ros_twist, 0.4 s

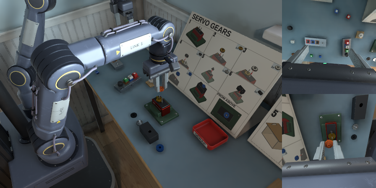R 472 -274 115, 0 0 -100, -100 1 0, 22. L 512 47 208, 0 0 -100, 0 -100 0, 110. Base. Camera 128 -775 662, 33 64 -69, 85 -53 -8

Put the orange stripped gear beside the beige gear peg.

right_twist: {linear: {x: 0.066, y: 0.127, z: -0.004}, angular: {x: 0.00, y: 0.00, z: 0.00}}
right_gripper: {position: 0.019}
left_twist: {linear: {x: 0.000, y: 0.000, z: 0.000}, angular: {x: 0.00, y: 0.00, z: 0.00}}
left_gripper: {position: 0.110}
cmd_vel: {linear: {x: 0.000, y: 0.000}, angular: {z: 0.000}}
